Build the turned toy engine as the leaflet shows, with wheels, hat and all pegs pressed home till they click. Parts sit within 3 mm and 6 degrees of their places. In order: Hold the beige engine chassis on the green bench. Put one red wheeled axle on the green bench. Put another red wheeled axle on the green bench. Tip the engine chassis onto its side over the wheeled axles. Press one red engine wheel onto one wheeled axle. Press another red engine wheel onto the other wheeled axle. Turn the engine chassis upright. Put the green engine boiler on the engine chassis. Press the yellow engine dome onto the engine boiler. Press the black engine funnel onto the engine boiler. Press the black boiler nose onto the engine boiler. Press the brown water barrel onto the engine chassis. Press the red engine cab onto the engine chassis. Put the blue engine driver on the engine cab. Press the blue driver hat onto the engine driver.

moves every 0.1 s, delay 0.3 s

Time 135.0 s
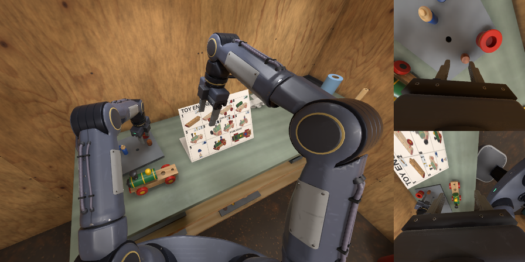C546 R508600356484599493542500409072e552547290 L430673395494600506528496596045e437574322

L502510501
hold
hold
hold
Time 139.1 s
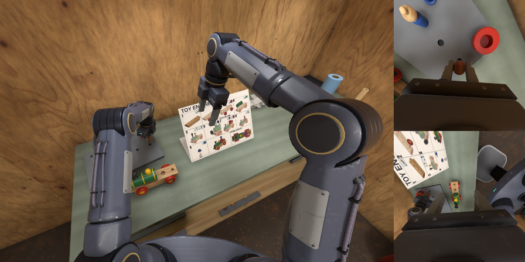C546 R508600356484599493542500409072e552547290 L430679398484599505531500595028e444581327

L535488459
L539488455500501500500
L541486453
L540484453499501500500
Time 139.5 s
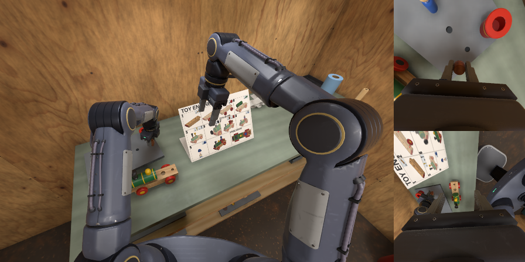C546 R508600356484599493542500409072e552547290 L441676387484599506532499595028e450568320

L538485451499501500500
L533490455499501500500
L530496462500501500500
L523504473
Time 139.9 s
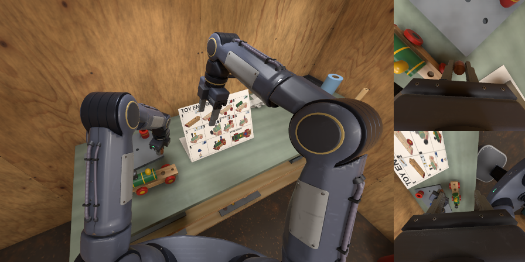C546 R508600356484599493542500409072e552548290 L455671370484598506533499594028e456558311

L515511482
L507513491
L503512497500501500500
L501508500
